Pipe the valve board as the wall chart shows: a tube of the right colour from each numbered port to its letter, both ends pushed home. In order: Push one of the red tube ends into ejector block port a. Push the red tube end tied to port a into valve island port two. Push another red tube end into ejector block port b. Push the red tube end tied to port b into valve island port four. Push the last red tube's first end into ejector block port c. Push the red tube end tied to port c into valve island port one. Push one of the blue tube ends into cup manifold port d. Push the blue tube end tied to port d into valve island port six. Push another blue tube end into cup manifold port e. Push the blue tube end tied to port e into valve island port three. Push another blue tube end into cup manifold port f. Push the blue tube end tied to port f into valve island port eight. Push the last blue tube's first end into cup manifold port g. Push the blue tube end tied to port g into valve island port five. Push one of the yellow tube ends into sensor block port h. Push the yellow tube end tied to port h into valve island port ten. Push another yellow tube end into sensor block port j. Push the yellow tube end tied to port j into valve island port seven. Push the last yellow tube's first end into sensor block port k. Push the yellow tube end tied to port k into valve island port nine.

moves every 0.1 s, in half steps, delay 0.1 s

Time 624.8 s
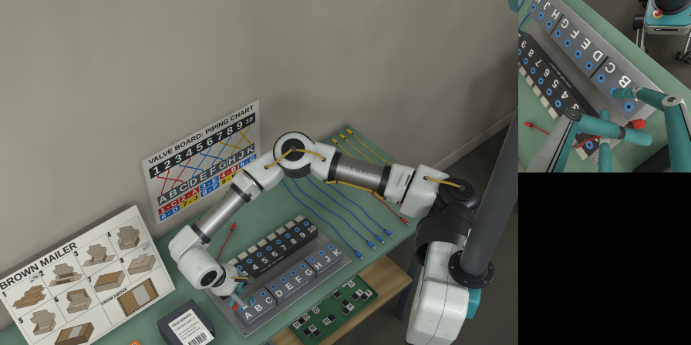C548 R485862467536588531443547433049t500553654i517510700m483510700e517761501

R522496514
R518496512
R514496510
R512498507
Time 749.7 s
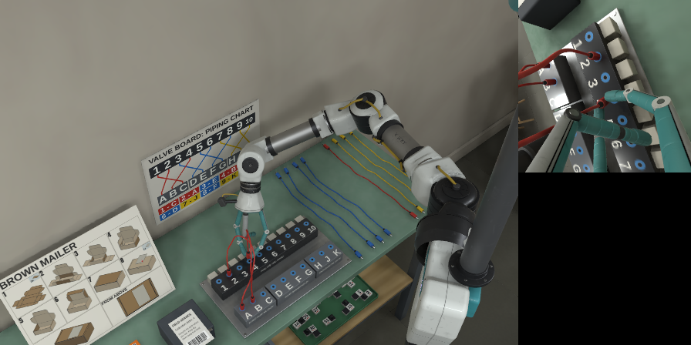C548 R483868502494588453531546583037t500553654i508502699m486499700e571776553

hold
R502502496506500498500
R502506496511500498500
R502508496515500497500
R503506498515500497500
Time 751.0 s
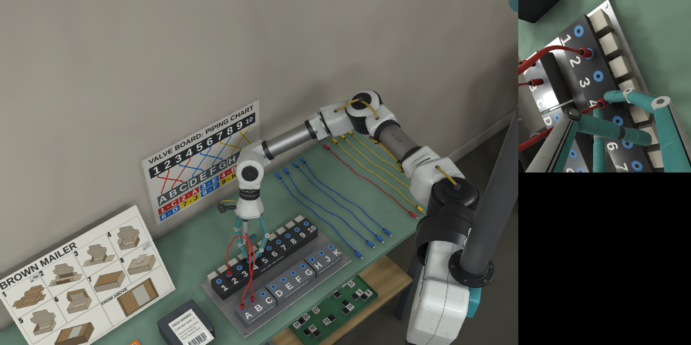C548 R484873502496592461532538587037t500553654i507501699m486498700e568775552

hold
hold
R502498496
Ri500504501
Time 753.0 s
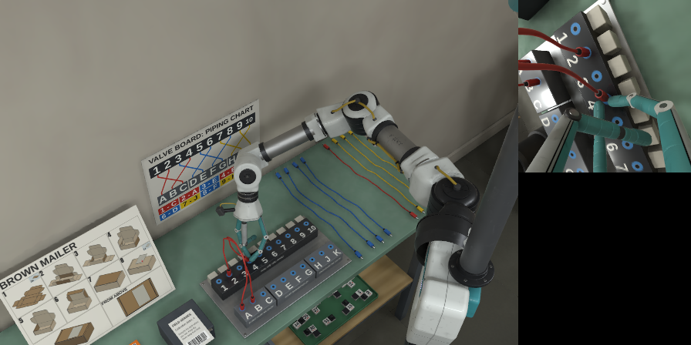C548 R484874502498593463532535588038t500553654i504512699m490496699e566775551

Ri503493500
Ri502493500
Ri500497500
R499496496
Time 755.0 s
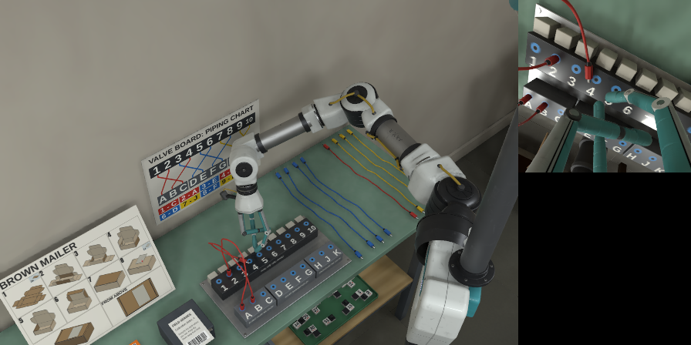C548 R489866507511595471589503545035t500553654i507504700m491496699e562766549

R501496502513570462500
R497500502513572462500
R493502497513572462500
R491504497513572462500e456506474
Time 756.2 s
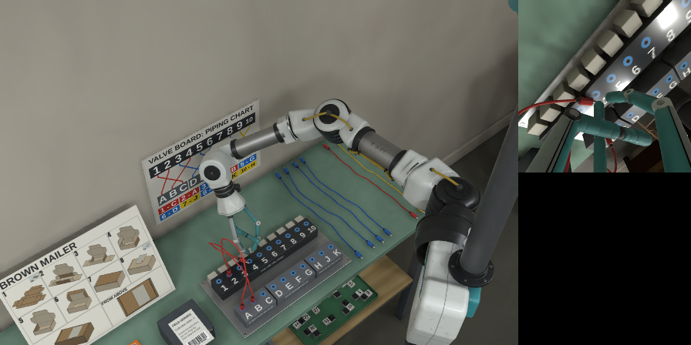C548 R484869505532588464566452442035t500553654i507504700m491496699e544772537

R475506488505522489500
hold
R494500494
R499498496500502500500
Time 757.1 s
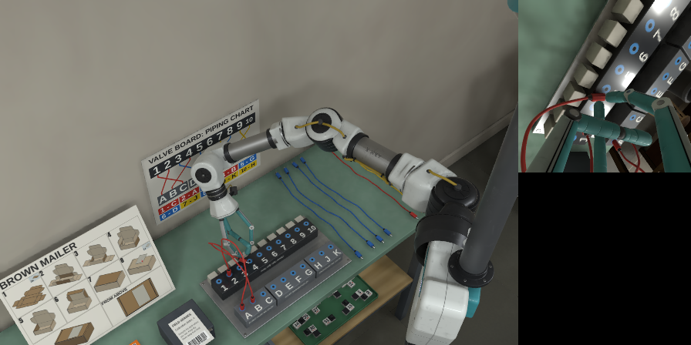C548 R480870504533587462558450435035t500553654i508504700m491497699e540774534

Ri508505500m493511501
hold
hold
Ri501501500
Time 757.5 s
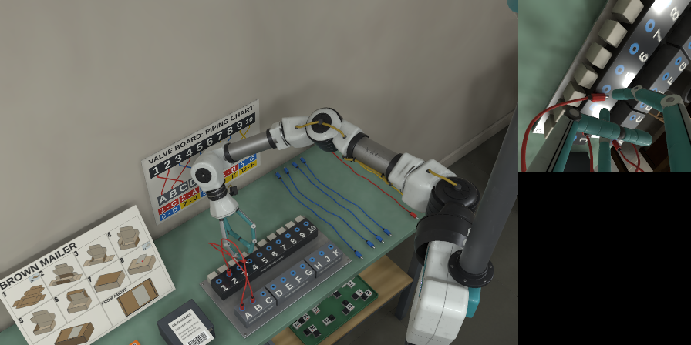C548 R480870504533587462558450435048t500553654i517510700m483510700e540774534

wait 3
R498504497
R494510494502498499500
R489516491502496499500
R489520491
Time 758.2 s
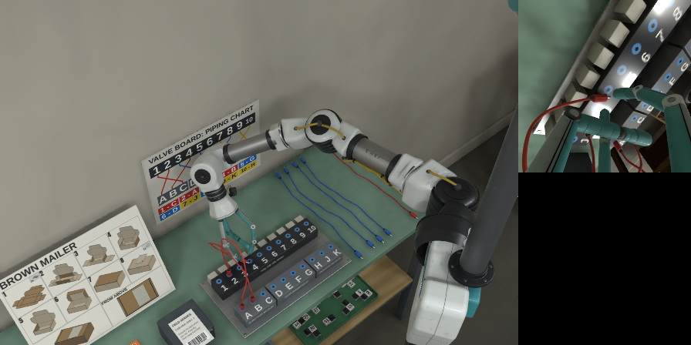C548 R479871504533587463558450435049t500553654i517510700m483510700e540775533

R492520491500498500500
R497520492
R501516494
R503512493
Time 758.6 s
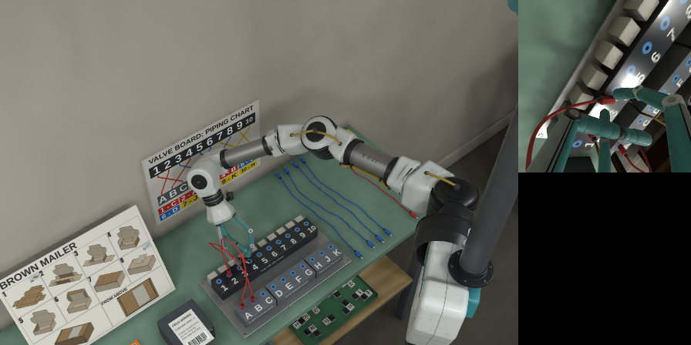C548 R478875503534586463558450436049t500553654i517510700m483510700e537778530

R504506495
hold
hold
hold
Ri495497501m505497500
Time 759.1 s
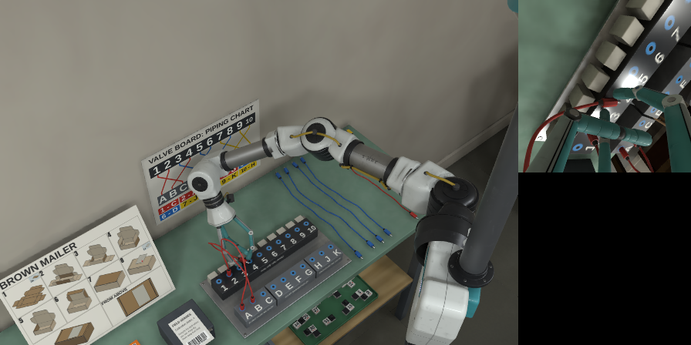C548 R478877502534587463559450436049t500553654i517510700m483510700e537779530

Rm504498501
Ri495497500m504497501
Ri494496500m504497501
Ri494495499m505496500
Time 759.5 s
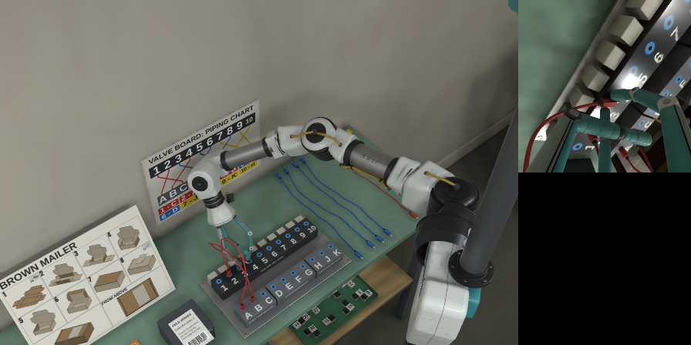C548 R478876502534587463559450436042t500553654i512507700m487508701e537779530

Ri494495499m506494499
Ri492493497m508493497
Ri491493496m509492496
Ri491493496
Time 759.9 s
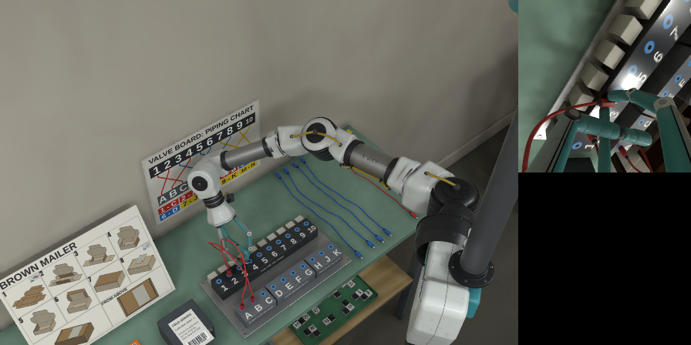C548 R478876502534586463558450436039t500553654i510505700m488506701e537779530

Ri490494496m510494496
Rm509495497
Ri490495497
Ri492496497
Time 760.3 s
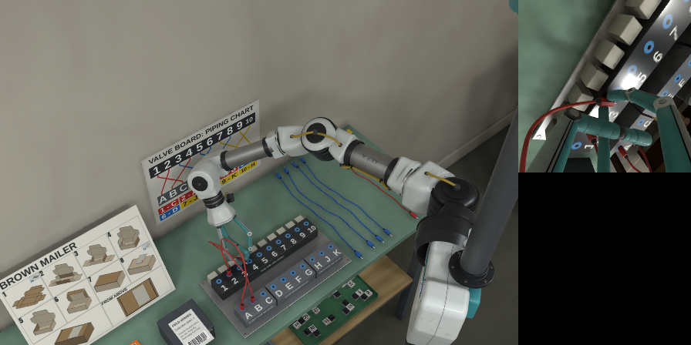C548 R478876502534586463558450436038t500553654i510504700m488505700e537779530

hold
R503496501
R505482504503498501500
R515472512503490501500
R528466517502476503500
R539470527503460505500
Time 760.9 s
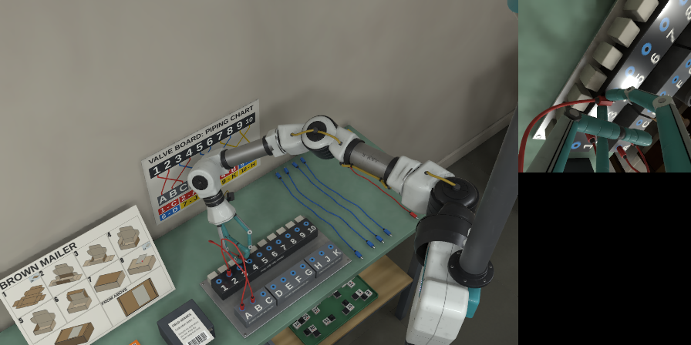C548 R479874504535587465561450438037t500553654i511502700m489502700e538776532

R546478537504448507500i492497497m509498497
R543484543503442505500m509497497
R539488548504440502500
R531492551503440501500e507496503
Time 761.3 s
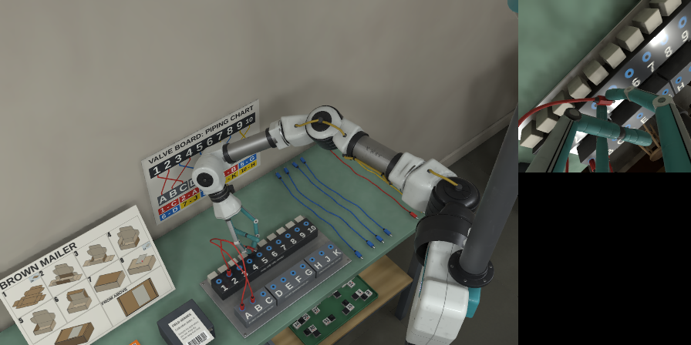C548 R486871510539589476576454454037t500553654i511501700m489501700e540771534

R526494554503440501500e500494500
R521496558501440502500e501494502
R518498560502440499500e498490497
R515502559502440499500e496496498
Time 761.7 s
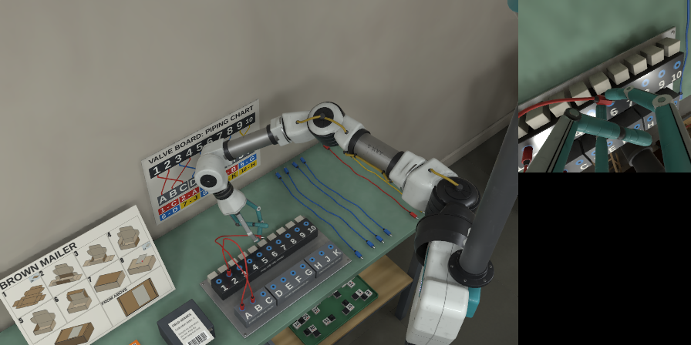C548 R491870522544589493588455487037t500553654i511501699m489500700e541769535

R511510560502440496500
R506516560502438496500
R501522559502438496500e494516494
R497528557502440496500e495526496
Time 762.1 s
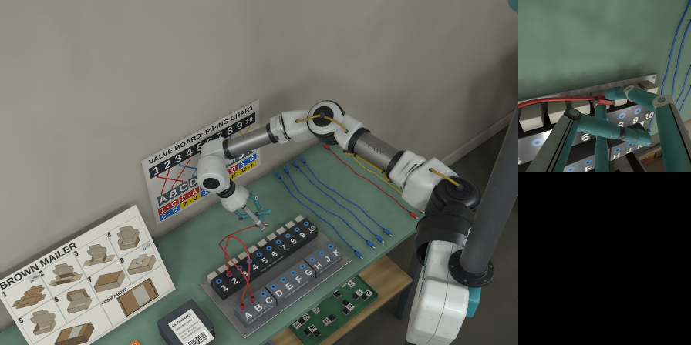C548 R493872532546589508588454514037t500553654i511501699m489500700e541768534

R494534557502444496500
R492538553504448495500
R492542546502454496500
R492542534503462498500
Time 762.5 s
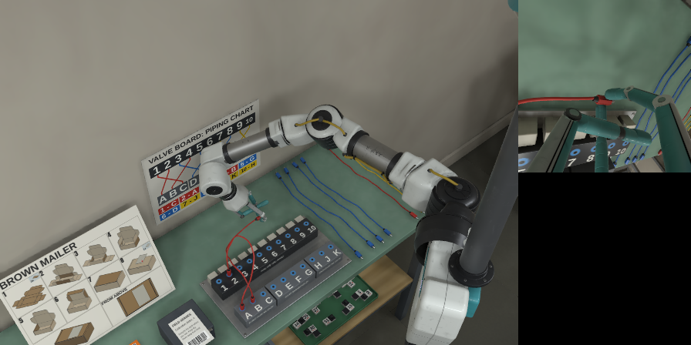C548 R491878545542587525575451544037t500553654i511501699m489500700e539773533

R494542523502472499500
R493538514503480501500
R496532508500486500500
R496520505501490502500
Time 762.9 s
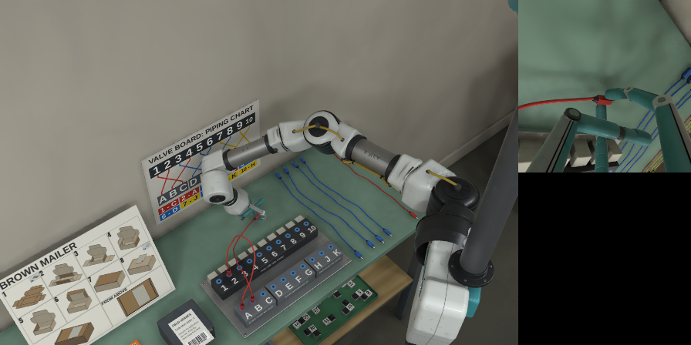C548 R490885550539586532567450555037t500553654i511501699m489500700e538775532

R500510500
hold
hold
hold
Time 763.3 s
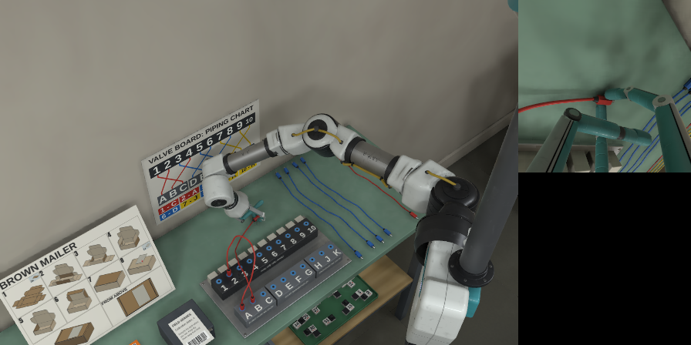C548 R489888550537586534565450558037t500553654i511501699m489500700e538777532

Ri505503500m494503500
Ri504502499m496502499
Ri504502499m496502499
Ri505504500m495504500
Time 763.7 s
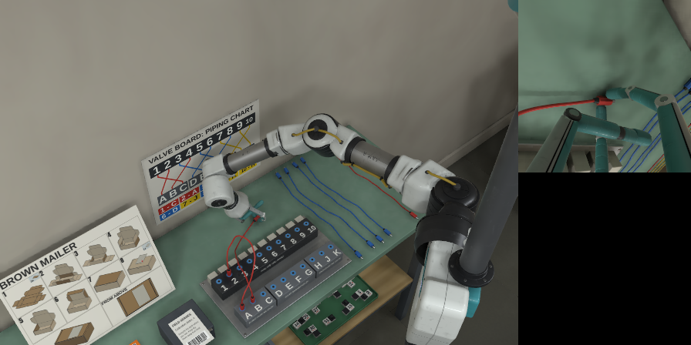C548 R489888550537586534565450558042t500553654i514503699m486502699e538777532

Ri504505501m496506501
Ri502505501m498506501
Ri500504500
hold
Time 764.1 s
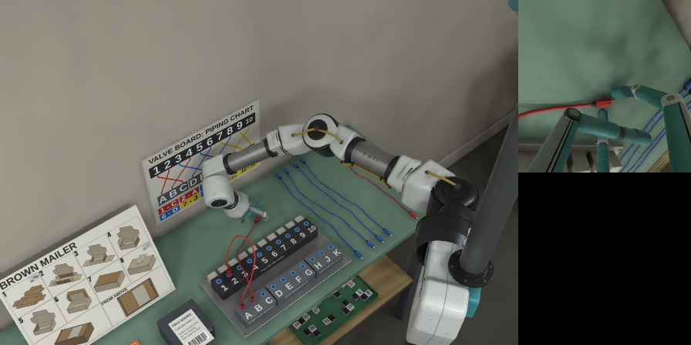C548 R489888550537586534565450558049t500553654i518507699m482508700e538777532

Ri500501500m500501500
hold
hold
R501480497501500497500
R501466494506498494500e498500497
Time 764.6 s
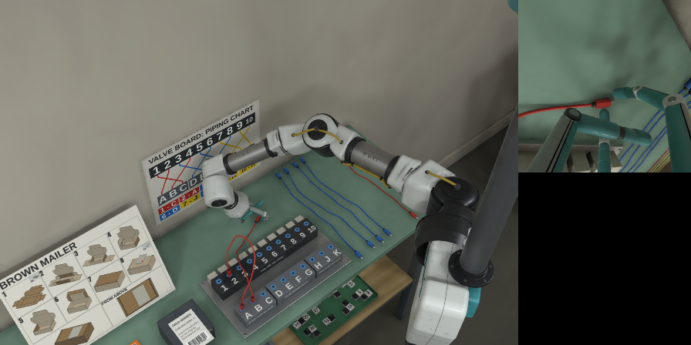C548 R489888550537586534565450558049t500553654i518510699m483510700e538777532

R501466487518492483500
R501478480531486470500
R501494476541482461500
R500502474543482460500
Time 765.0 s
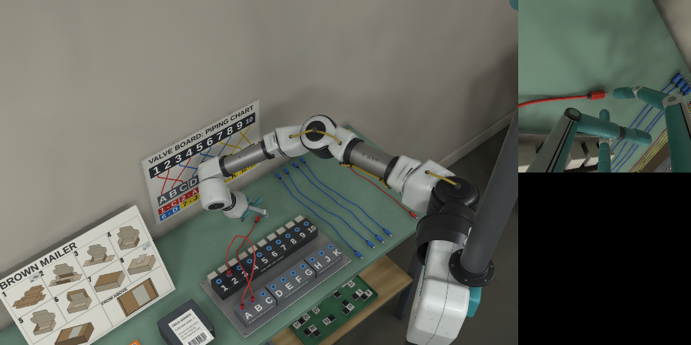C548 R490884550542581542558441556049t500553654i518510699m483510700e535777528

R501504476541484464500
R503506479535488470500
R503504483527490475500e474566424
R504504488519492482500e485556445
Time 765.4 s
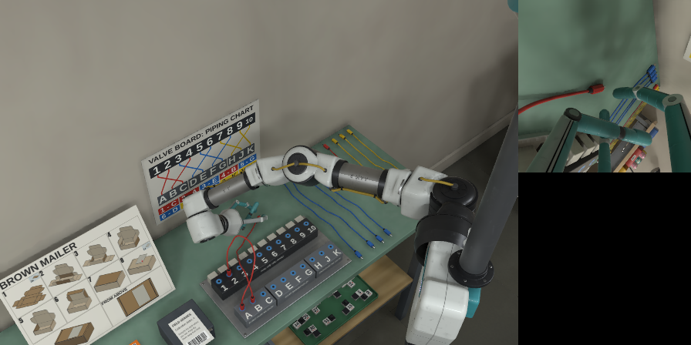C548 R490883548553558562538418544049t500553654i518510699m483510700e523787510

R504502492512494489500e492536467
Re495522482
R502498496503498498500
hold
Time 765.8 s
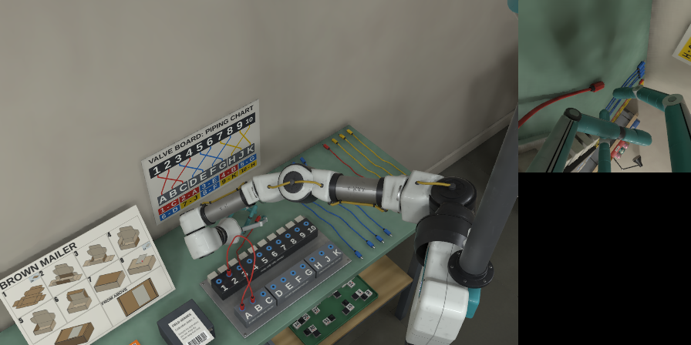C548 R491883547555547569529412537049t500553654i518510699m483510700e522793503

R502496499
hold
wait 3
R503494498
hold
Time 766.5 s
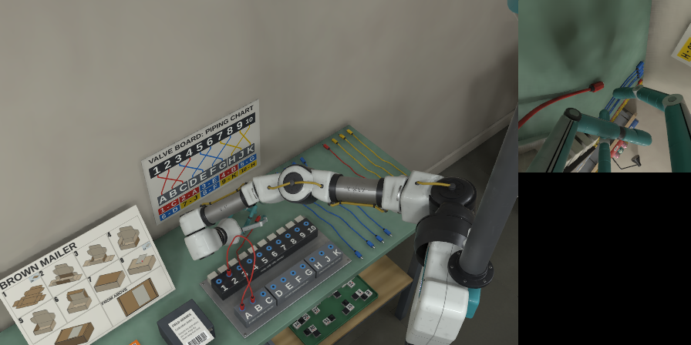C548 R491883547555547569529412537049t500553654i518510699m483510700e522793503

hold
hold
R498504497500496500500
R494512494500492500500
R493522493500490500500
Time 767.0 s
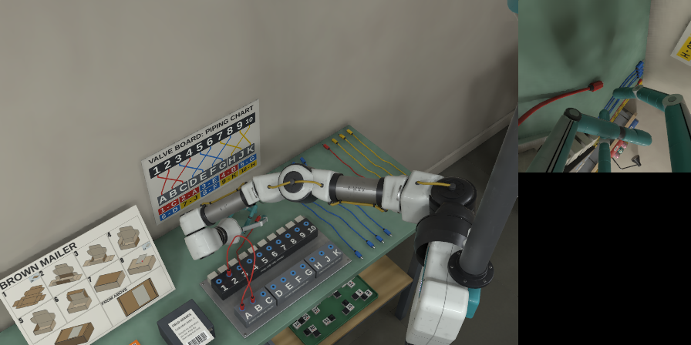C548 R491883547554547570529412537049t500553654i518510699m483510700e522793503

R494526494500488500500
R497526499
R501524504
R506518506
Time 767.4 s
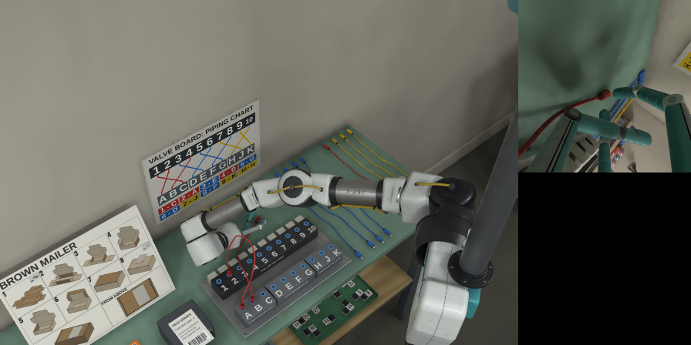C548 R489888547550547573526412539049t500553654i518510699m483510700e522797501

R505512504e509520499
R504506502e508514502
Re506512501
hold
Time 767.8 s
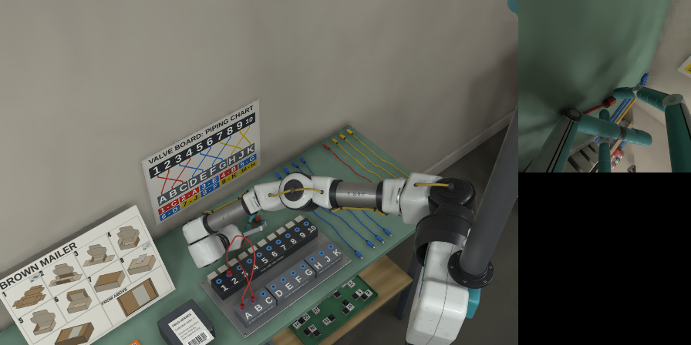C548 R489890548550547573526412539050t500554654i518510699m483510700e522798501

Rt500498501
Rt500497502
Rt500496503
Rt500496503i496498501m505497500
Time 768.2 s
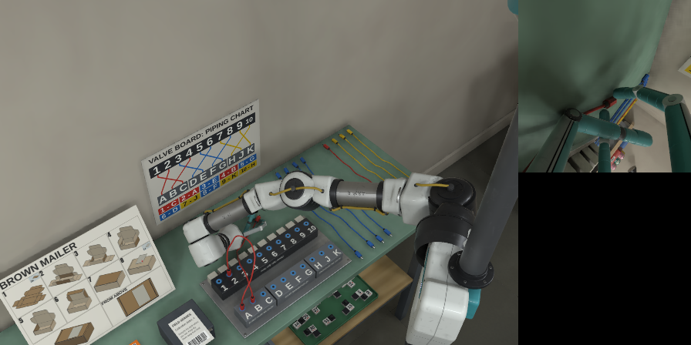C548 R489890548549548573527412540049t500553654i518510699m483510700e522798502

R503500498t500497503
Rt500498503i495498500m505497500
Rt500499503i494497500m506497500
Rt500500501i494497499
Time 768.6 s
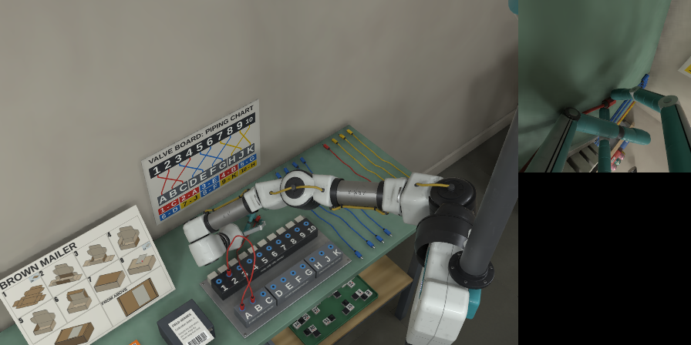C548 R489890548549548573527412540041t500552656i513508700m488507700e523798502

Rt500501499i494496499m506497499
Rt500502496i492496498m508496498
Rt500503495i492496498m509495497
Rt500502495i491496497m510495496
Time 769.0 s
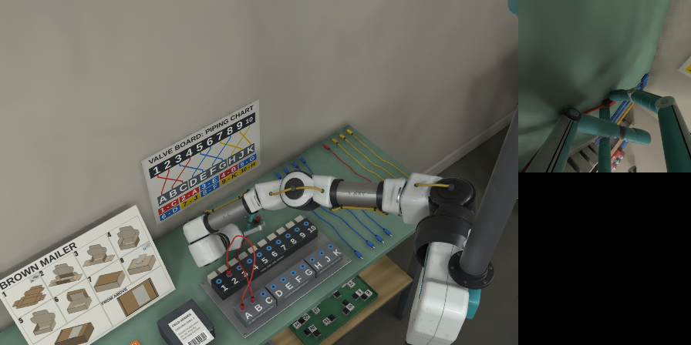C548 R489890548550547573526412539040t500553655i511506701m489506701e522798502

Rt500500499i490495497
Rt500499502i490495496
Rt500498503
hold
hold
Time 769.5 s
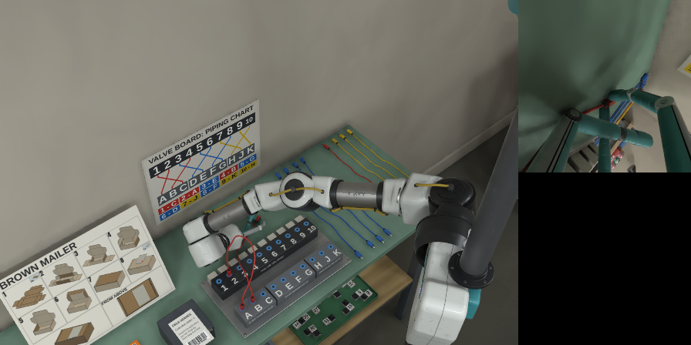C548 R489890548550547573526412539039t500554653i511506700m490505700e522799501

R502482496497496502500t500499502i492496497m508497497
R503462498493494504500t500498503
R504432499488488508500i492497497
R506410501483484511500t500501500i492500498m507500498
R507390500479478512500t500501499
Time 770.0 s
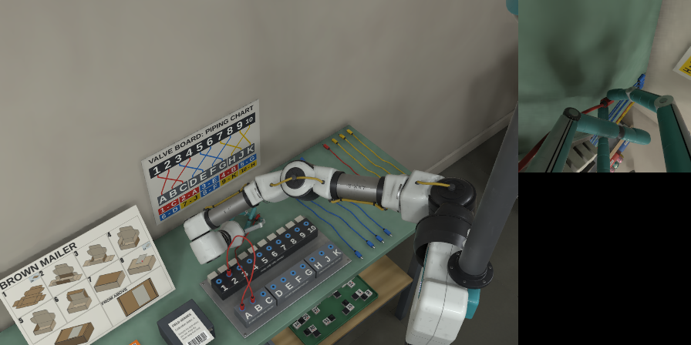C548 R489884548545551573527414544037t500552656i511504700m490504700e525786513

R508378497479474512500i492499498m507499498
R510372493483472507500
R508374487491472504500
R508376480496472501500
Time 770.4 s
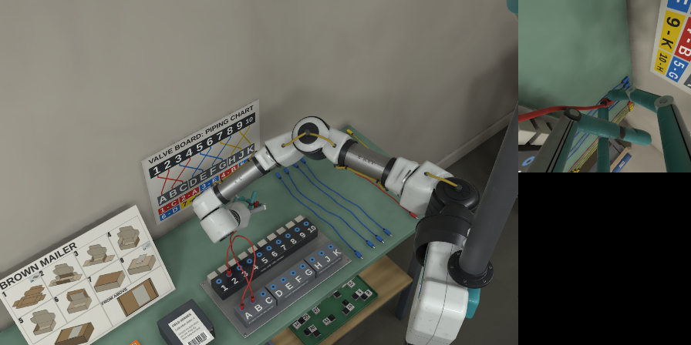C548 R489865548529562573524422558038t500553655i511504700m489504700e534764528

R507378474499472498500
R507380464499474498500
R505384453499480498500
R502392438500488500500
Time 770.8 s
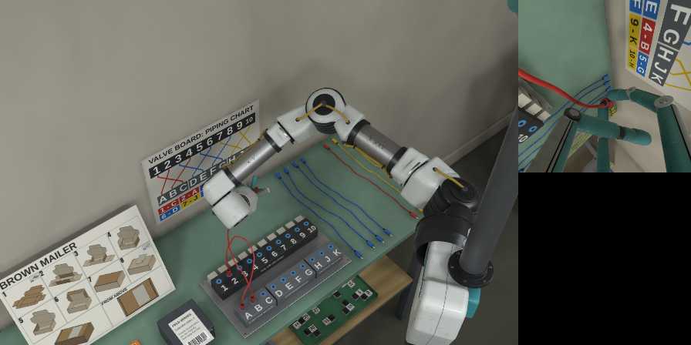C548 R489847545518563575515423562038t500553655i511504700m489504700e539753531

R499402426497494499500
R499422415487498502500
R500442413473502503500
R502474427459504508500
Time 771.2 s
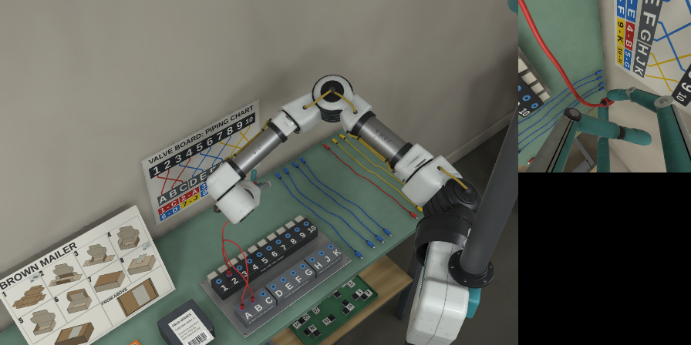C548 R489830532513567573512426566038t500553655i511504700m489504700e542742530

R502500446449508510500
R502522460446510512500
R501530468444514513500
R502534470442516514500
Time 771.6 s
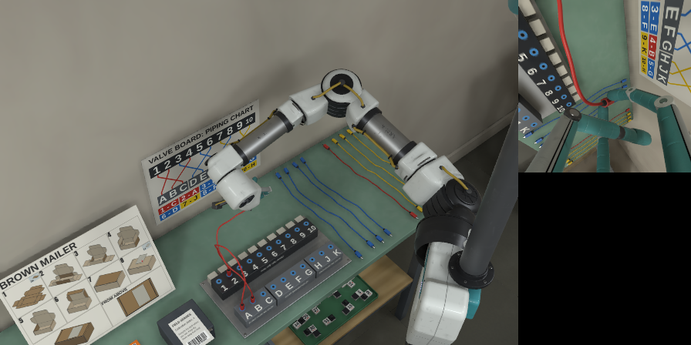C548 R489831521511585551519448583038t500553655i511504700m489504700e549745538

R501536473443516516500
R502538474443516516500
R504542478444516518500
R505544482444518520500
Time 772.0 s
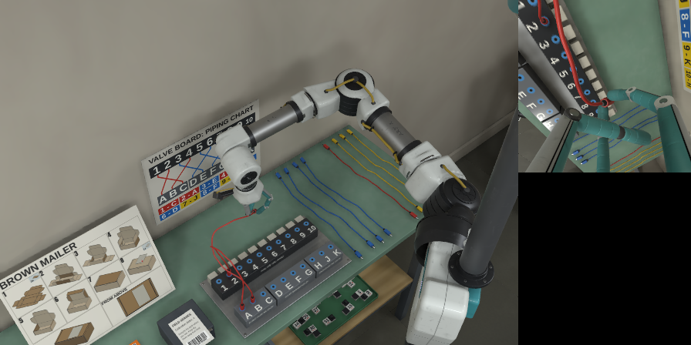C548 R489839514506598520530479593038t500553655i511504700m489504700e560754547

R506550487445518522500e594560551
R506554491446520524500
R506558494448518523500
R505562497448518520500
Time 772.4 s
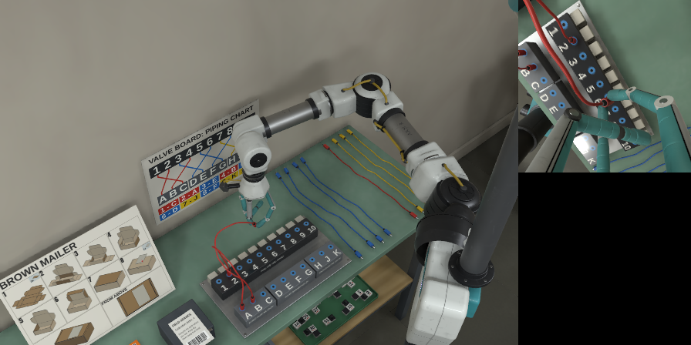C548 R489848510495599488541513590038t500553655i511504700m489504700e575764555

R503564498452518518500
R499568491460516512500
R492568481469512508500
R486560471482506505500
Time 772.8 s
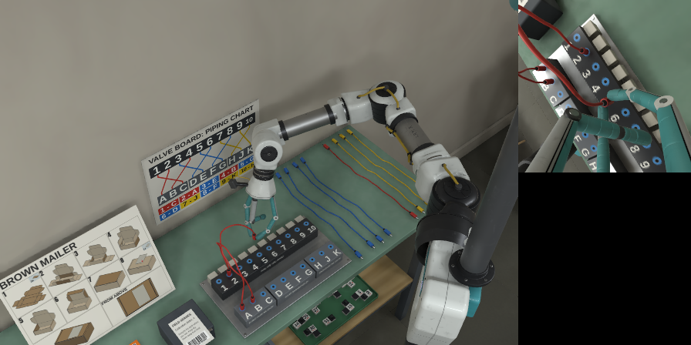C548 R488857509484592465546538580038t500553655i511504700m489504700e584772557

R483550468
R485536469
R491526475
R496516483
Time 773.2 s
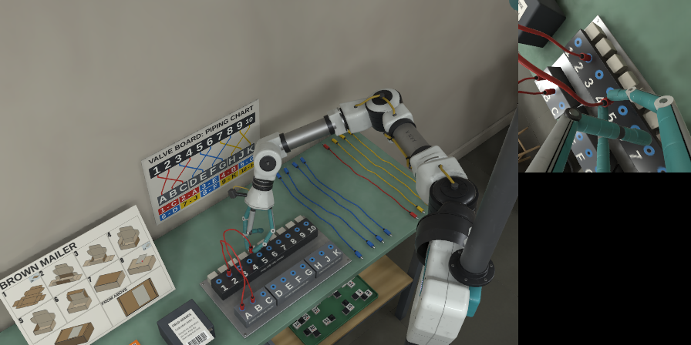C548 R485867503482589458547545576038t500553655i511504700m489504700e581778556

R499506491
hold
hold
hold
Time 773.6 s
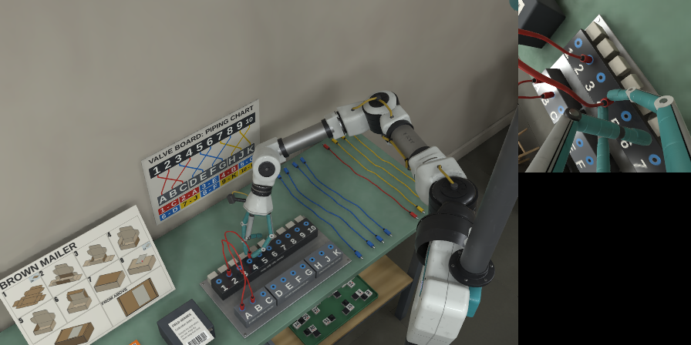C548 R485869502481589458547545576038t500553655i511504700m489504700e580779556

hold
R501498497
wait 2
R500502493501500504500
R501504490503500508500
R501508490
R501508494
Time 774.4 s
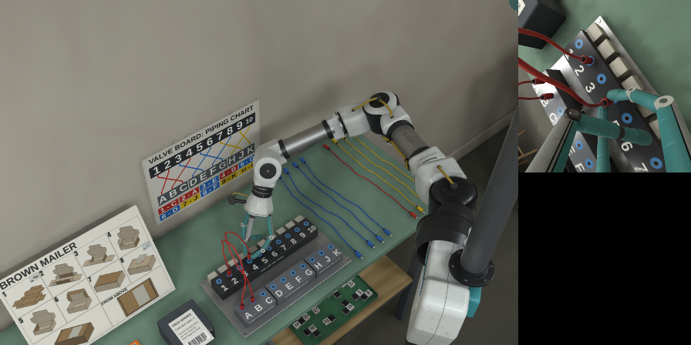C548 R484870501479589459546546576038t500553655i511504700m489504700e581779556

R501510497
R501508497
R501506497
R501504497
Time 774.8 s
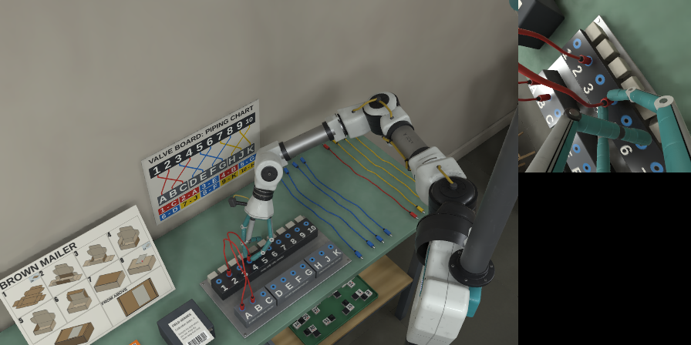C548 R484872501479589459546546576038t500553655i511504700m489503699e581780556

hold
hold
hold
R504500499499500506500
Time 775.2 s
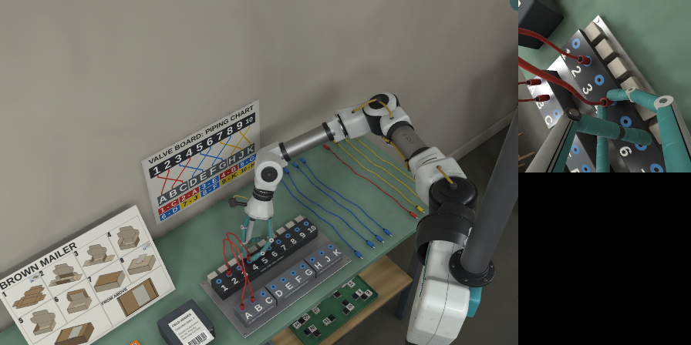C548 R484872501478589459546546576037t500553655i511504700m489503699e581780556

R507500500498500511500i492498498m507499498
R507502500495500511500m507498498
R506504498497500507500e514504503
Re503500501
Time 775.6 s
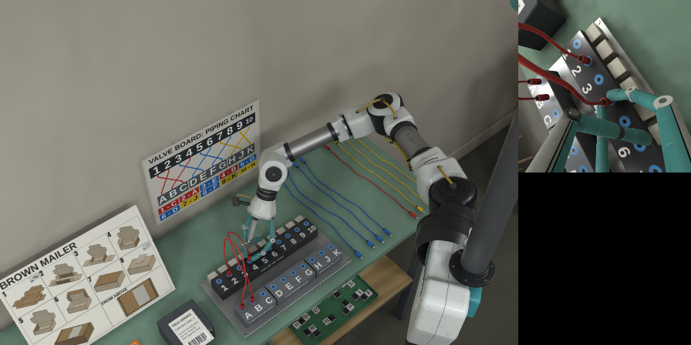C548 R485872502474587458543550575037t500553655i511503700m489502699e584781556

hold
hold
hold
R502502499
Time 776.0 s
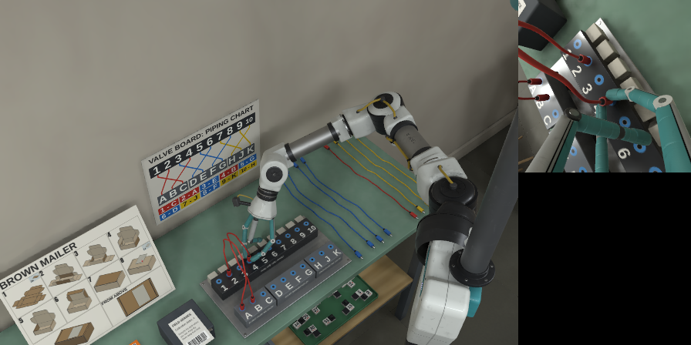C548 R484872501474587457543550575037t500553655i511503700m490501699e584780557

R502504499
hold
hold
hold
